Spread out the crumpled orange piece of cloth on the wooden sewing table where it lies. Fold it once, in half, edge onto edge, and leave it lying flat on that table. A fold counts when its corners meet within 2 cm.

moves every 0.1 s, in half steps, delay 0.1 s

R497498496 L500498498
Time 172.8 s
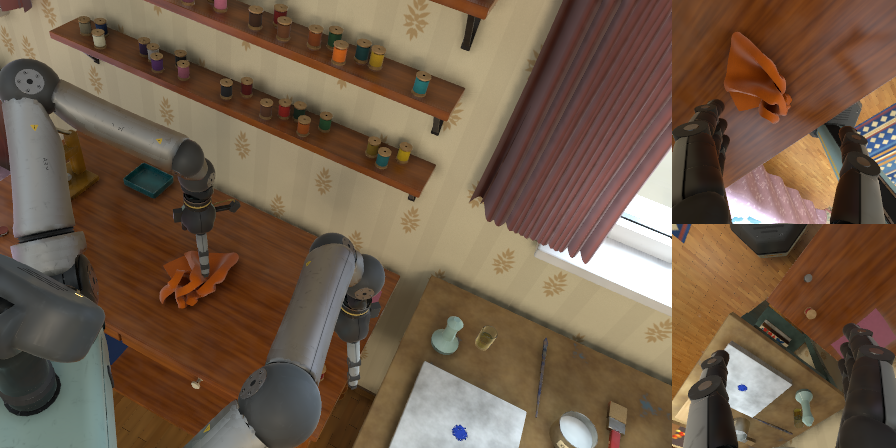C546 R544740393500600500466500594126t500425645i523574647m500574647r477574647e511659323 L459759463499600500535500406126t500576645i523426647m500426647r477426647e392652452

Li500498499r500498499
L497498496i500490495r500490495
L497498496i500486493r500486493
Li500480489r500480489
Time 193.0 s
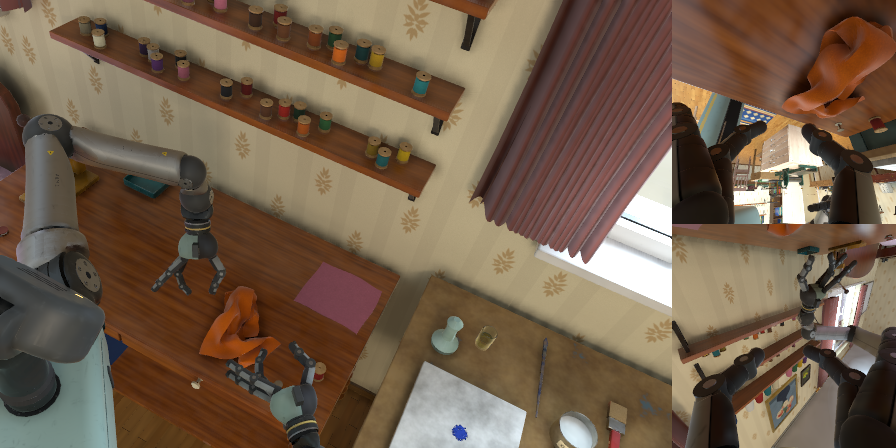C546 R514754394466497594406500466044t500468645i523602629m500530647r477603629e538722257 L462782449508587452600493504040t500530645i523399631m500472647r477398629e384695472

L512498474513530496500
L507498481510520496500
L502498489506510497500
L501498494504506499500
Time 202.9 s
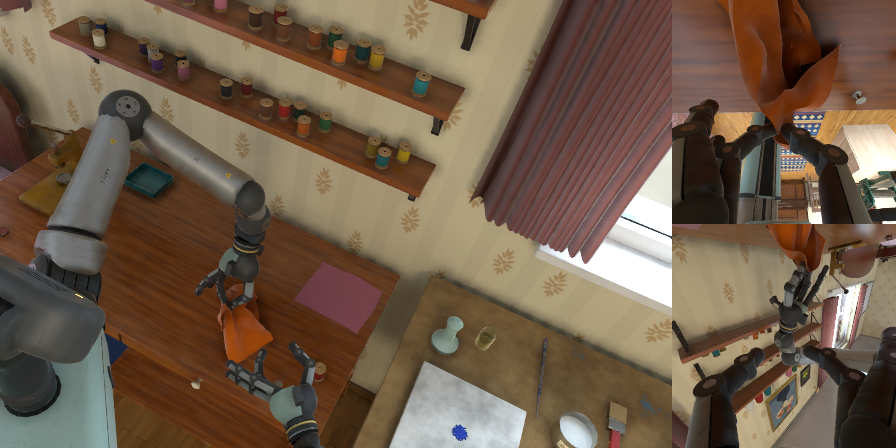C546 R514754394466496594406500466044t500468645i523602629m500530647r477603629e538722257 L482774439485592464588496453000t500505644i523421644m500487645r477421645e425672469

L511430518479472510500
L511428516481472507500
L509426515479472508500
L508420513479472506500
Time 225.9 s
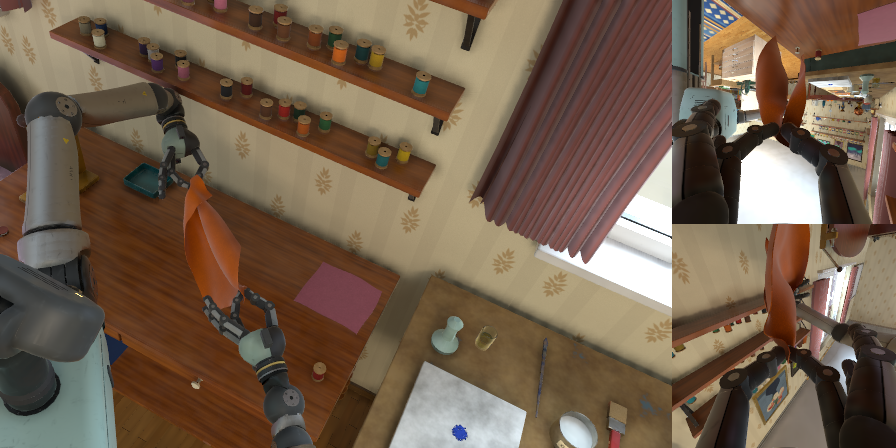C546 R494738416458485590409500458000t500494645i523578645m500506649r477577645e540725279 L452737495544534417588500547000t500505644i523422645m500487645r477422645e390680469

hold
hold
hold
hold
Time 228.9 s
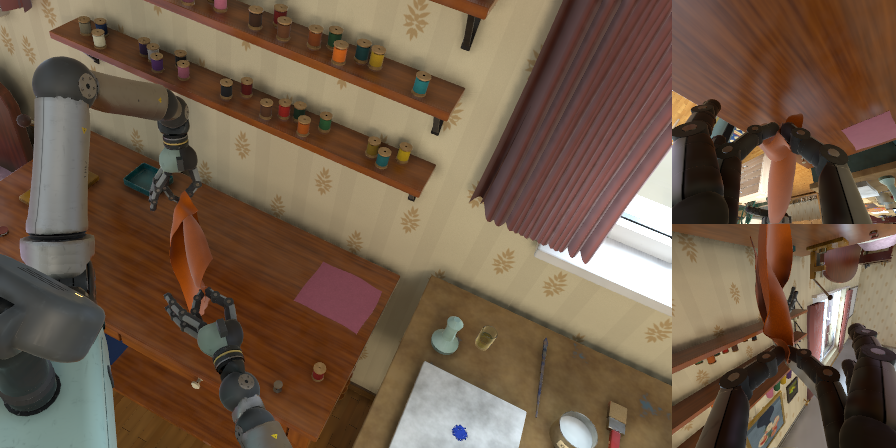C546 R473751424458500591409500458000t500494645i523578645m500506649r477578645e539728295 L442761504510597478594498534000t500505644i523422645m500487645r477422645e408648452

R517502513496500499500 L534530508537508512500e510506508
R519502515 L538534508537508512500e513516516
R521504517498502498500 L542538509534508510500e519526525
R524504520495504497500 L549542512532512509500e524536534
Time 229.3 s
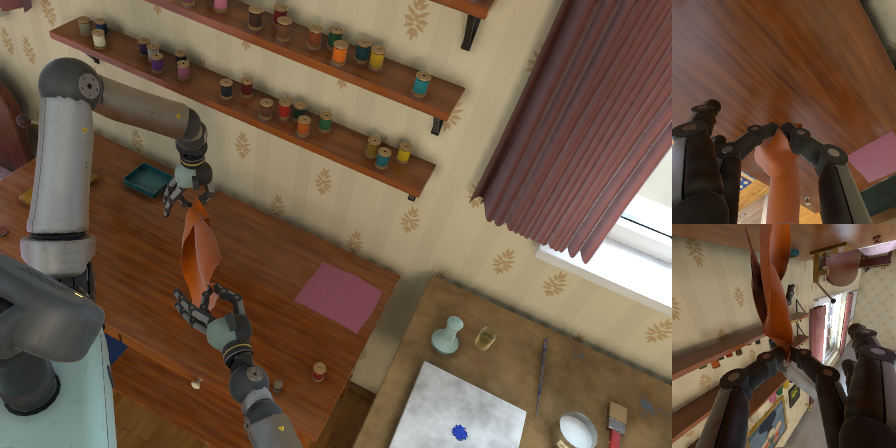C546 R477752428458503591409500458000t500494645i523578645m500506649r477578645e539726297 L450769507500600504596499528000t500505644i523422645m500487645r477422645e410650454

R527502524495504497500 L555546515528516507500e534546541
R527502524496504499500 L559548514521518504500e547544534
R528502523496506499500 L561548514518518501500
R528502523495508497500 L561544514516518501500
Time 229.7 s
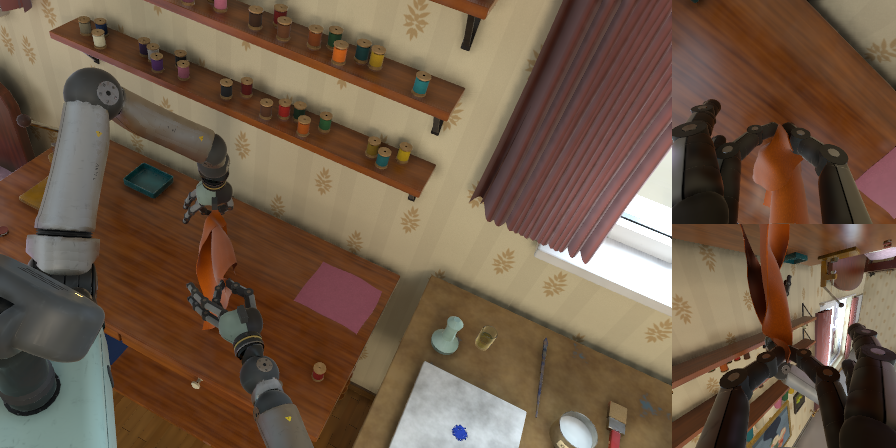C546 R483754433460506592408500460000t500494645i523578645m500506649r477578645e538724300 L462779511497597524599500516000t500505644i523422645m500487645r477422645e417658461

R527502524495508497500 L563544511514518502500
R525500524496506499500 L561542512514516500500e552546519
R525500524496506499500 L559540510514516500500e544550521
R522498522495506497500 L556536508512514498500
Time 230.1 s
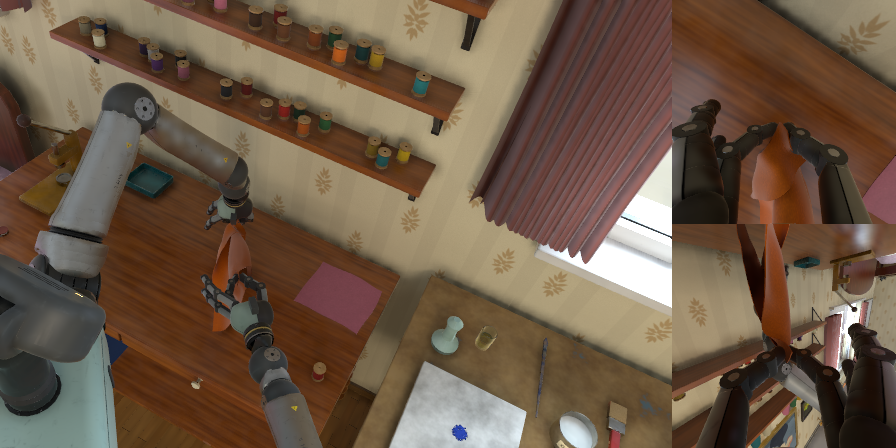C546 R489754439465510593406500465000t500494645i523578645m500506649r477578645e538723303 L476789515499594535600500503000t500505644i523422645m500487645r477422645e430666465

R522498521496506499500 L558534506508514499500e548542508
R522498521496506499500 L558530504508512499500e540546509
R522498521496506499500 L556530504508512499500e541542505
R520496523496506499500 L556530504508512499500e540546505
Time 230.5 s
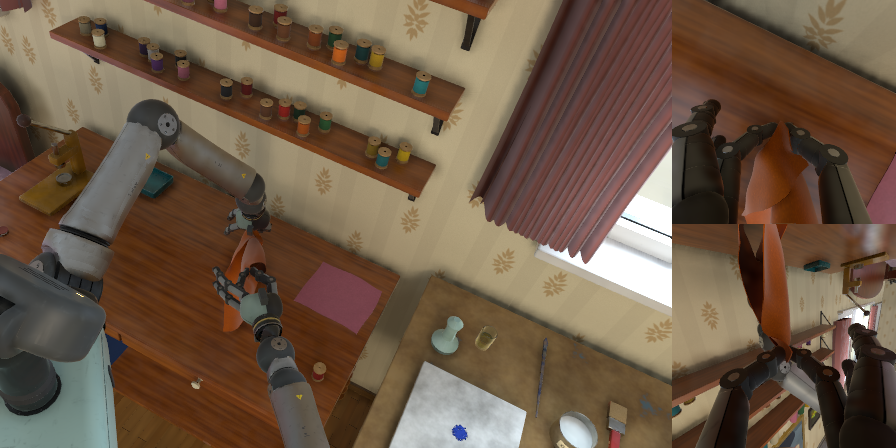C546 R495755445470514594405500469000t500494645i523578645m500506649r477578645e537722307 L489797517503591541600500492000t500505644i523422645m500487645r477422645e440675467

R520498521496506499500 L556528504508512499500e541548503
R517498517498506498500 L543522505506510497500
R510498510498504498500 L533514500506506497500
R503496504 L516506499504504499500
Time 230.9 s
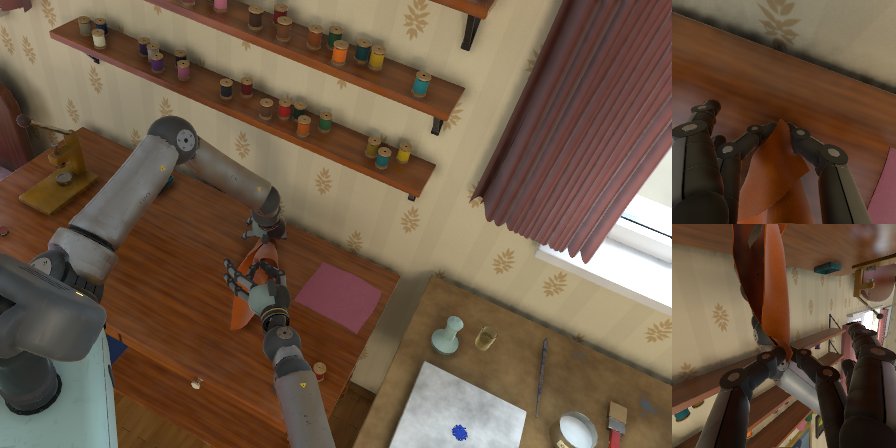C546 R500755450474517595404500474000t500494645i523578645m500506649r477578645e536720310 L501803519507589545599500484000t500505644i523422645m500487645r477422645e447684467

hold
R499498496
hold
hold
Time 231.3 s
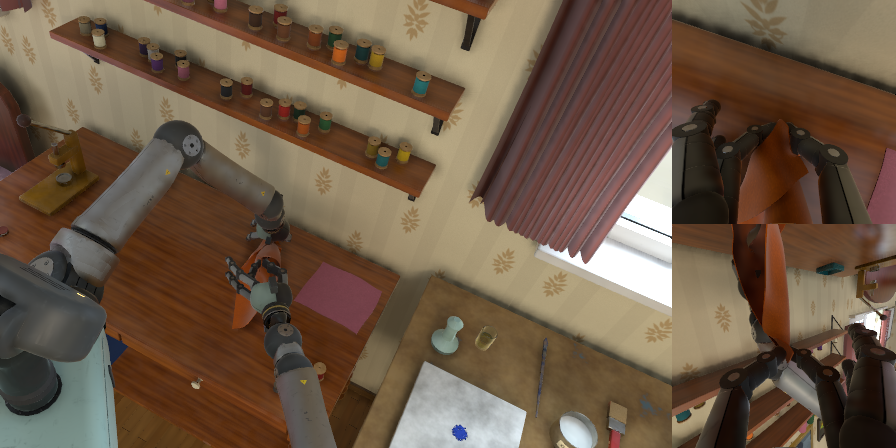C546 R500755451475518595403500474000t500494645i523578645m500506649r477578645e536720311 L503804519508588546598500482000t500505644i523422645m500487645r477422645e450685467

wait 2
L498494498t500491496
L498492498t500498498i500494497m500507497r500495498
L500490498t500513501i500485491m500495500r500484491
L498486498t500522501i500483490m500485501r500482489
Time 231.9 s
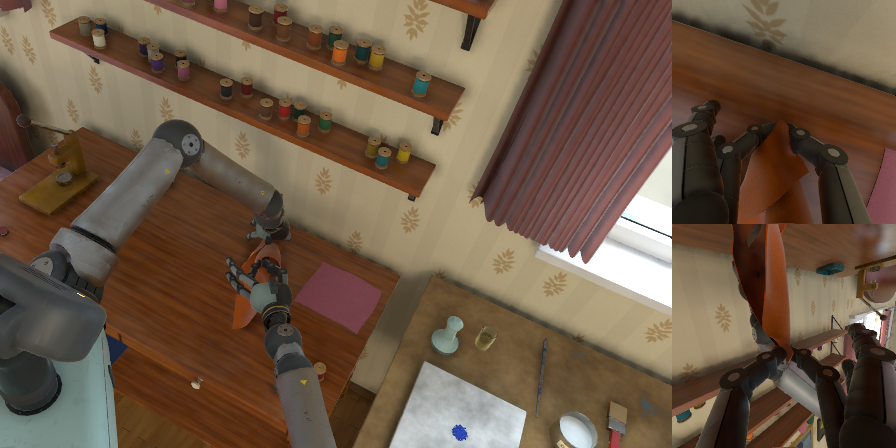C546 R500755451475518595403500474000t500494645i523578645m500506649r477578645e536720311 L503804519508588546598500482000t500505644i523422645m500487645r477422645e449684467

L496474499t500524501i500486491m500482502r500480487
L491460497t500519500i500489492m500486501
L486446498500498498500i500492494
L479440498498496498500i500494495
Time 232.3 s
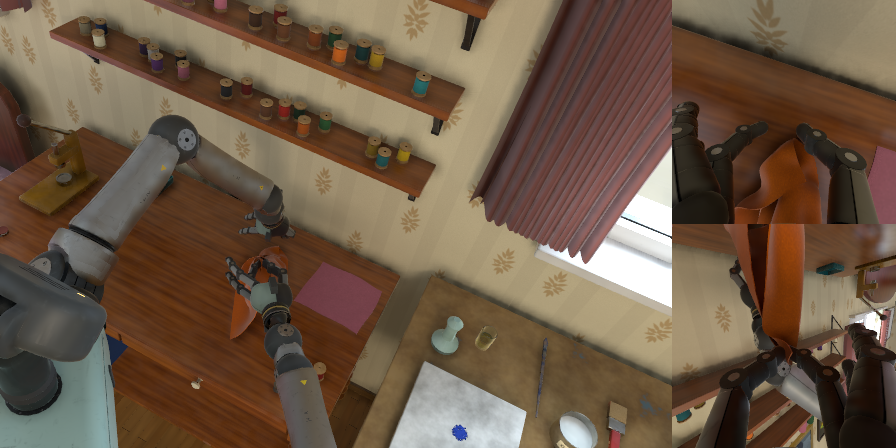C546 R500755451475518595403500474000t500494645i523578645m500506649r477578645e536720311 L502799519509588546598500482036t500526645i523405635m500472647r477400632e447681466

R497494492 L468444491491488497500t500503500i500496497
R498492488 L459450485485480495500i500497498
R500492486 L454462480481476493500
R498492486 L453476478478472492500
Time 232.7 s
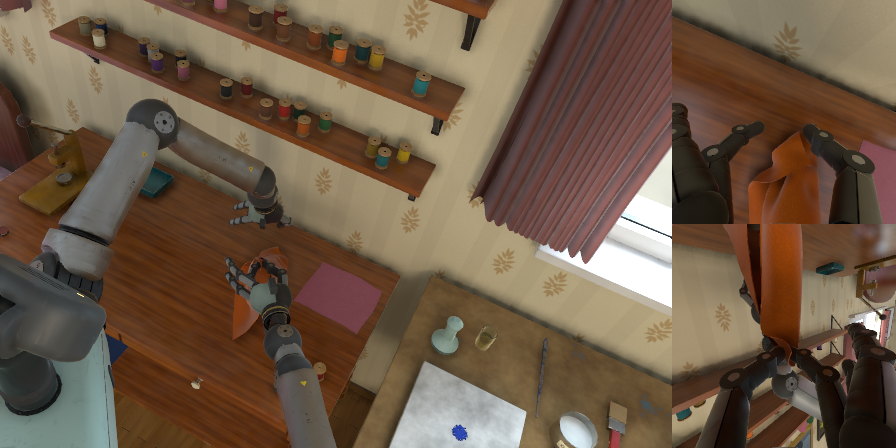C546 R500754450475518595403500474000t500494645i523578645m500506649r477578645e536719310 L496787517508591541599496491044t500531645i523398629m500470646r477398630e436674467

R498492486 L455484477478472492500
R500492486498500498500 L455486477479472494500
R500490486 L455486475481472493500
R498490486 L455486475480472491500
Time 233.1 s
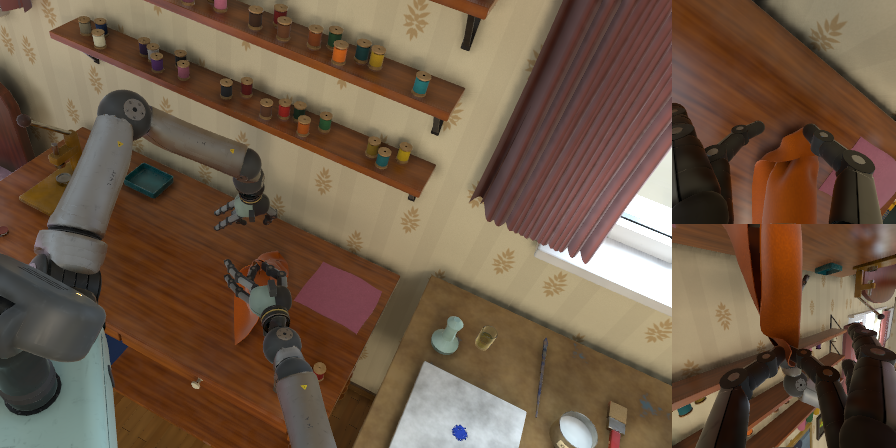C546 R500753447475518595403500474000t500494645i523578645m500506649r477578645e537718308 L486784512506596527599490513044t500531645i523397629m500470646r477398630e423673469

R495492485 L453486476478472492500
R498492486e503488493 L455488475478472492500
R500492486 L455490473478472492500
R498492486 L456490471480474491500
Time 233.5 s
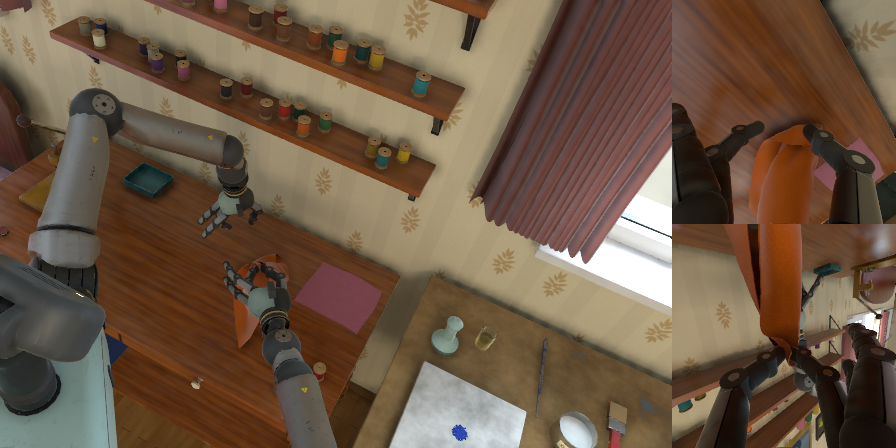C546 R500751445475519595403501474000t500494645i523578645m500506649r477578645e538716306 L477782507509599513593487536044t500531645i523397629m500470646r477398630e409676471

R498492486498500500500 L457492465480474489500
R498492486 L460494458480472487500e436522493
R498492488 L463498454480474487500e445500485
R500492488 L464500447480474487500e446488479
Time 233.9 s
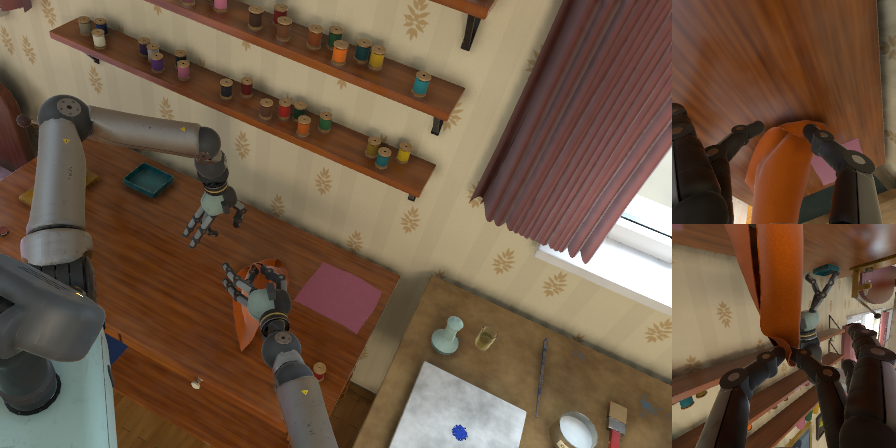C546 R499750442475520595403500474000t500494645i523578645m500506649r477578645e539714303 L468781499516599500582487556044t500531645i523397629m500470646r477398630e393682471

R500492488 L467504441481474485500e443486474
R498494488 L470510434483474485500e444486471
R498492488 L471512430483474483500e450484468
R498492488 L473512428482476481500
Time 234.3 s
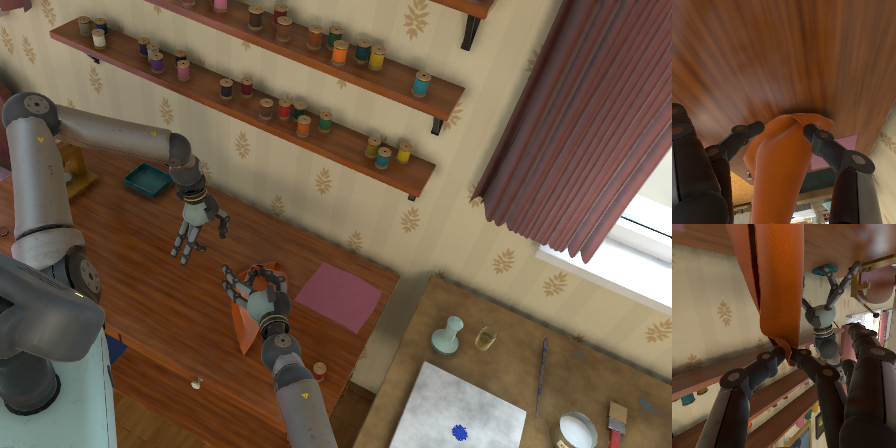C546 R500749440475520595403500474000t500494645i523578645m500506649r477578645e539713301 L462782486527596491567488573044t500531645i523397629m500470646r477398630e380678465

R498494490 L475512425482476481500
R498494490498500500500 L475512427482476481500
R498494488 L475514427482476481500
R498494488 L475514427483474483500
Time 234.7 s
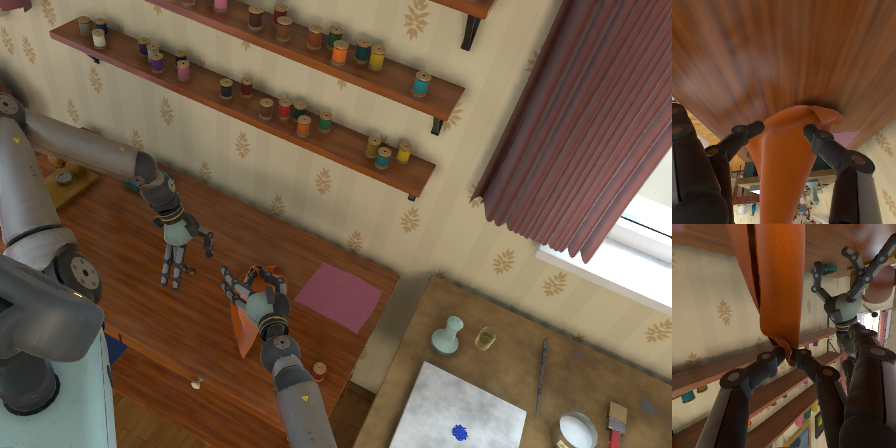C546 R499748438475520595403500474000t500494645i523578645m500506649r477578645e539712300 L457785470543589485551490586044t500531645i523397629m500470646r477398630e368675456

R498494490 L475514425483474483500
R498492490 L475514429483476483500
R498494490 L479510441487480484500
R499496492 L486506458490486488500
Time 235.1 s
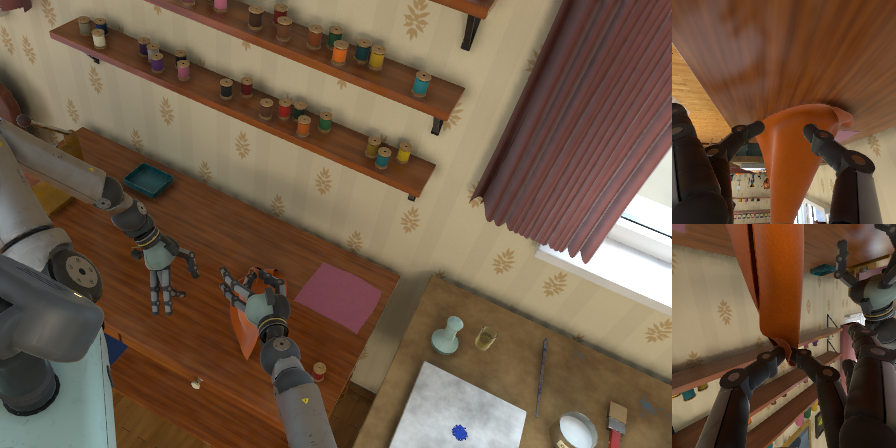C546 R499747437475521595403500474000t500494645i523578645m500506649r477578645e540711298 L452789454557580483532497595044t500531645i523397629m500470646r477398630e360674449

L492502477
hold
L500500498500500500500
hold
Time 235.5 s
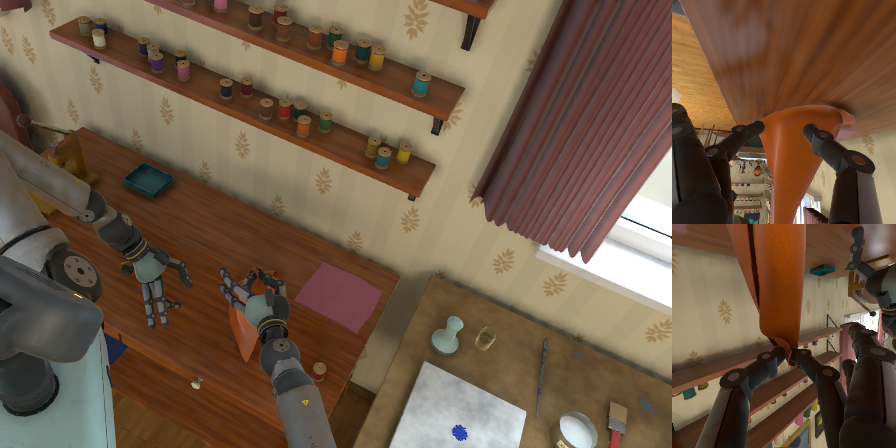C546 R499747436475521595403500474000t500494645i523578645m500506649r477578645e540711298 L451789449563576484525500597044t500531645i523397629m500470646r477398630e358674447

hold
hold
hold
R497498496
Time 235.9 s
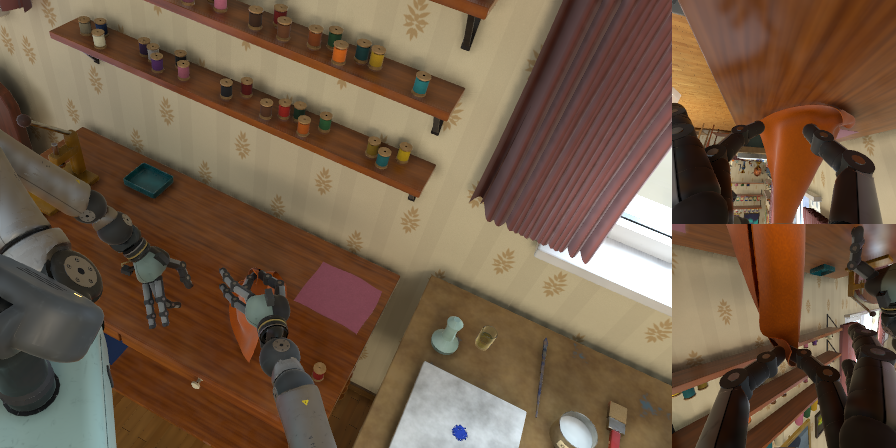C546 R499747436475521595403500474000t500494645i523578645m500506649r477578645e540711298 L451790449563576484525500597044t500531645i523397629m500470646r477398630e358675447

hold
hold
hold
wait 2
Re497480509
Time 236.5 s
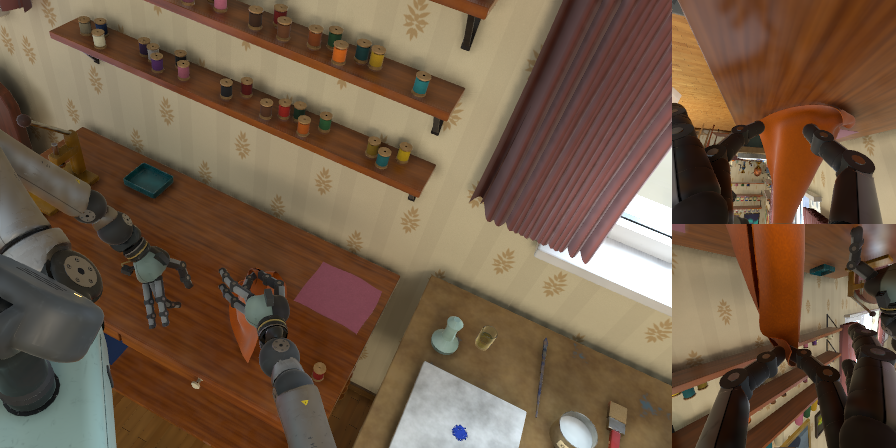C546 R499747436475521595403500474000t500494645i523578645m500506649r477578645e540711298 L451790449563576484525500597044t500531645i523397629m500470646r477398630e358675447

Re495458517
R498498498500500498500e493450519
Re491450520
R499496496500500502500e489452520 L496496499
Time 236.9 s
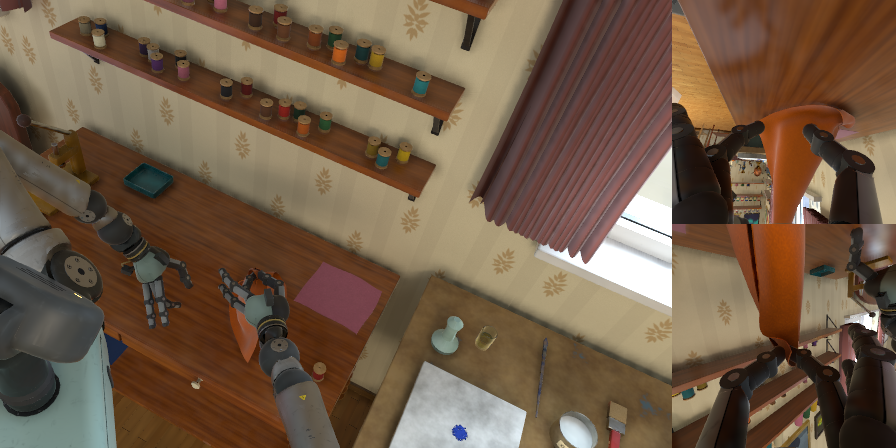C546 R499746436475521594403500474000t500494645i523578645m500506649r477578645e539704300 L451789449563576484525500597044t500531645i523397629m500470646r477398630e358675447

R497492494497500509500 L490496502500498500500
R491482495497502517500 L481496507500496500500
R486476492494504525500 L470494511502494500500
R484470493493504532500 L462494517502492500500
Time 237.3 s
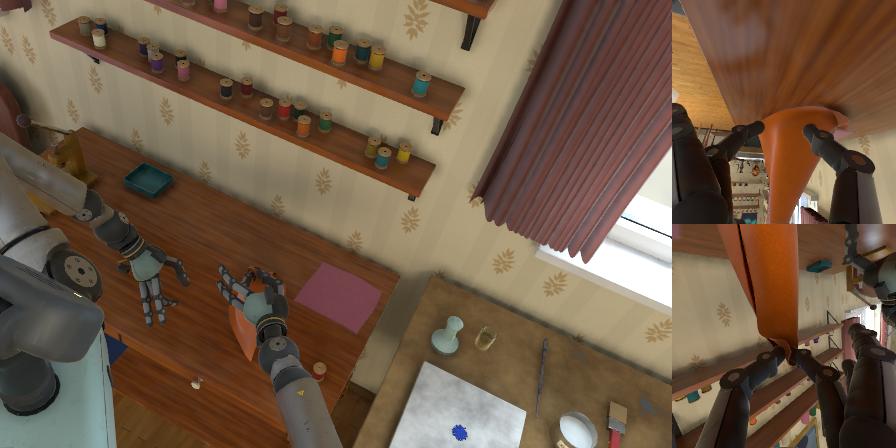C546 R498744436474520594404491475000t500494645i523578645m500506649r477578645e538697302 L448789450563576485523500597044t500531645i523397629m500470646r477398630e357674446

R483468493492504534500 L460494517500490498500
R481470493492504536500e500498498 L461494519500490498500
R479472496492504536500 L463492519500492500500
R477474498492504534500 L464492516500492500500
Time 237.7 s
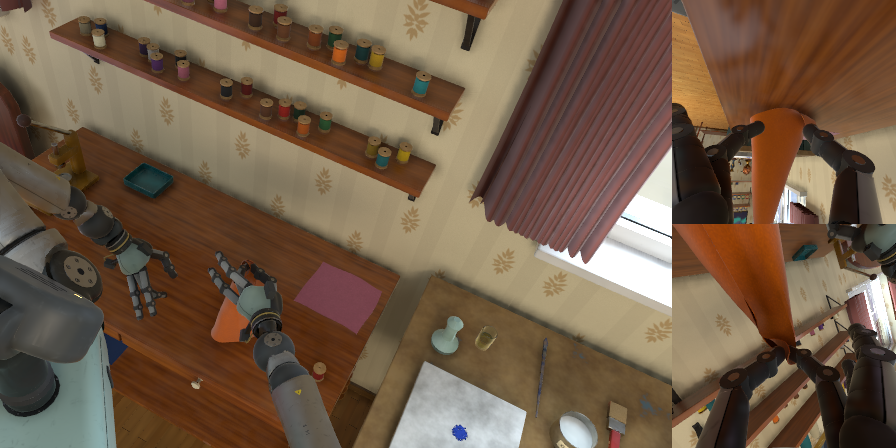C546 R494738435472519594409464480000t500494645i523578645m500506649r477578645e539697300 L440788455564576490516500599044t500531645i523397629m500470646r477398630e354670440

R476478500490504534500 L466494514500492500500
R474482501490506534500 L466494516502492498500
R472484501490506534500 L466494516502492498500
R470486503490506534500e498506513 L468496514500494500500
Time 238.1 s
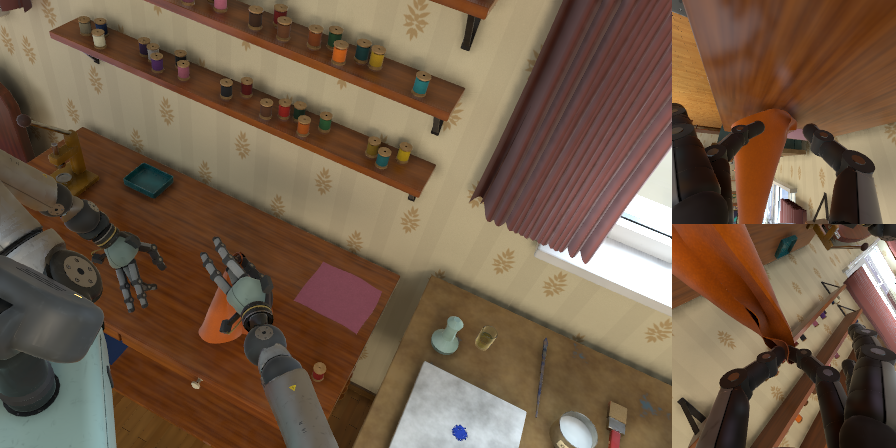C546 R489734435471518594421440487000t500494645i523578645m500506649r477578645e539699300 L432787459566575494510500600044t500531645i523397629m500470646r477398630e352668435

R470486505490504534500 L470494513500494500500
R468488506490504534500 L470494513500494500500
R468490506489506532500 L470494511500494500500
R468488506489506532500 L472494513500492500500
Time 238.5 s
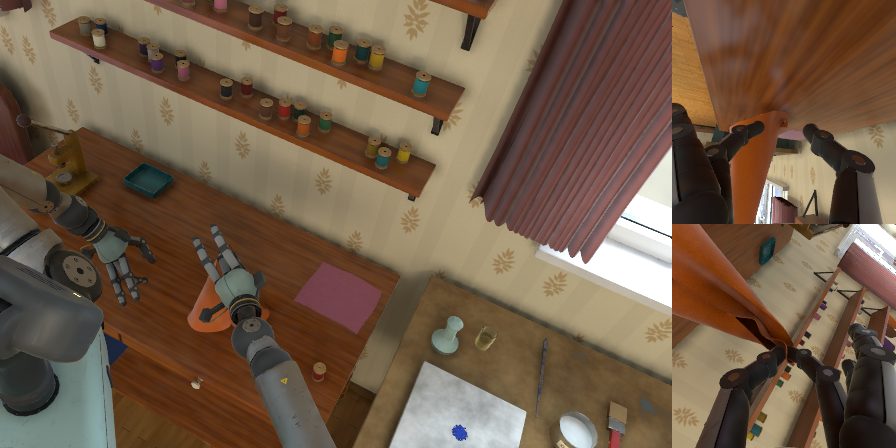C546 R482731437470518594439421495000t500494645i523578645m500506649r477578645e538701303 L426786463566575496505500600044t500531645i523397629m500470646r477398630e351666432

R471488507490506534500e496508521 L472494513502494498500e504492497
R471492509488506535500 L473496511502494498500e515484505
R474492513490506534500 L475496510500494500500e516486507
R476494514489506532500 L479496510500496500500e511490506
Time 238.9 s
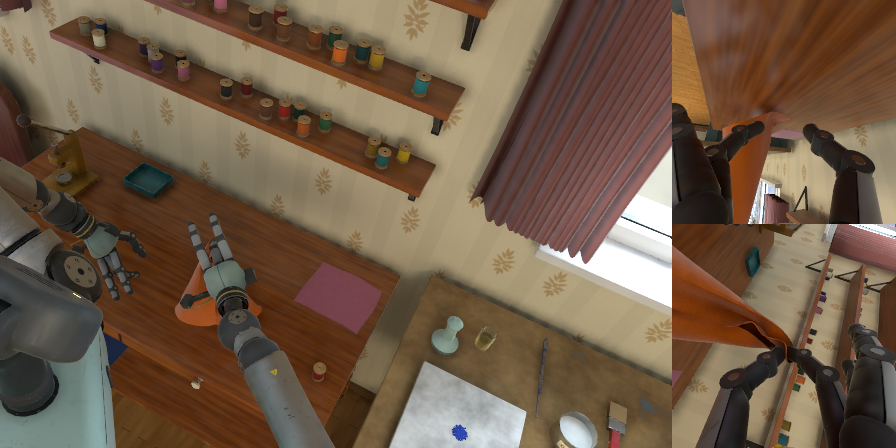C546 R476730440470518594462408505000t500494645i523578645m500506649r477578645e537703307 L420786466567575500500500600044t500531645i523397629m500470646r477398630e352664431

R477492518489506532500 L481496507500496500500e509492506
R475494521490508534500 L483496505500496500500e509492506
R476494525490508534500 L485496505e511492506
R480498526489508532500 L487496504500498500500e512494508
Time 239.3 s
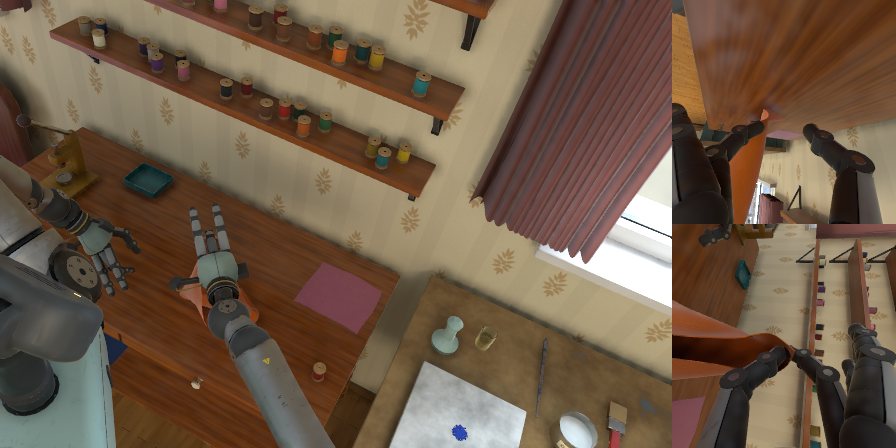C546 R471729445470517594488402514000t500494645i523578645m500506649r477578645e535707313 L416785468566575502497500600044t500531645i523397629m500470646r477398630e354661431

R481498528490508534500 L487496504500496500500e512494508
R481498528490508534500 L489496504e510496510
R481498528489506532500 L488498502502498498500e510496510
R482498527489508532500 L488496502502498498500e510496510
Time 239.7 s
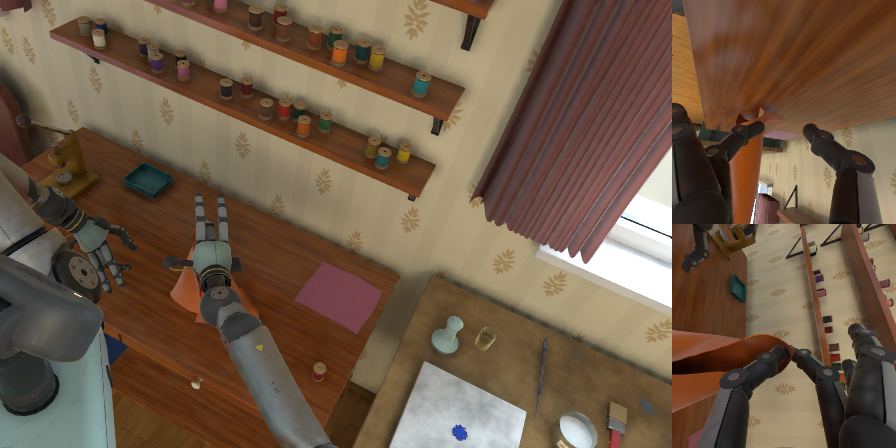C546 R467729452471517594515404522000t500494645i523578645m500506649r477578645e532713320 L414785470566575503495500600044t500531645i523397629m500470646r477398630e357660433

R485498529490508534500 L490496504500498500500e512496510
R487498529492508534500 L490498504500498500500e512496510
R489498528492508534500 L492498501500498500500e512498510
R491498528489508532500 L492496499500498500500e512496510
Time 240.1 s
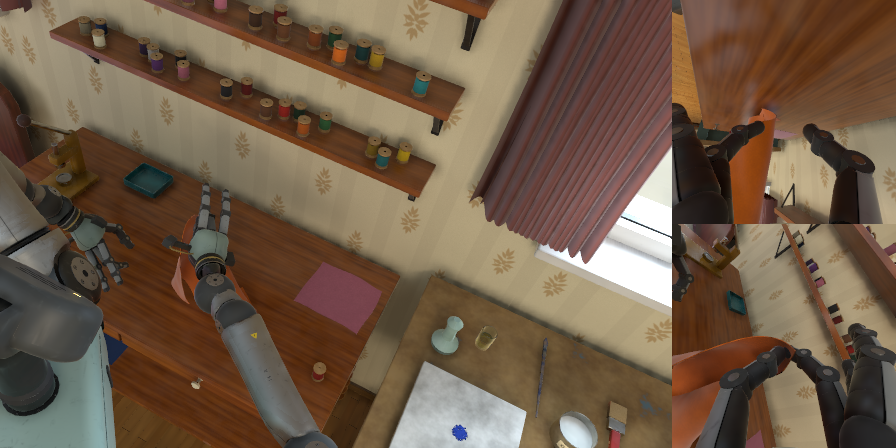C546 R464729459473517595540413527000t500494645i523578645m500506649r477578645e528718327 L412785471567575505493500600044t500531645i523397629m500470646r477398630e359659435

R495498527489508532500 L494496499e510498512
R499498529492510534500 L494498499e510500512
R501498530492510534500 L496498501e506502509
R503500530492508534500 L498498500500498500500e501502504
